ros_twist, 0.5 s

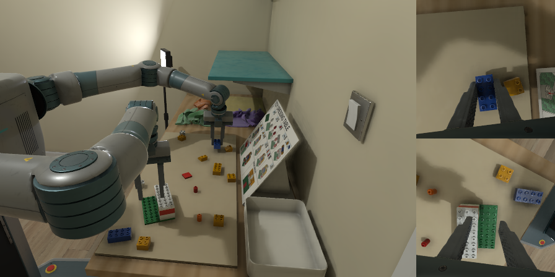R 494 -11 888, 1 0 -100, -98 -21 -1, 52. L 711 463 830, 0 25 -97, 100 -1 0, 31. Base. Camera 658 -642 1384, 1 90 -44, 100 0 2

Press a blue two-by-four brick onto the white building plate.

right_twist: {linear: {x: -0.097, y: -0.202, z: 0.013}, angular: {x: 0.00, y: 0.00, z: -0.36}}
right_gripper: {position: 0.052}
left_twist: {linear: {x: -0.005, y: -0.022, z: -0.036}, angular: {x: 0.01, y: 0.00, z: 0.00}}
left_gripper: {position: 0.052}
cmd_vel: {linear: {x: 0.000, y: 0.000}, angular: {z: 0.000}}
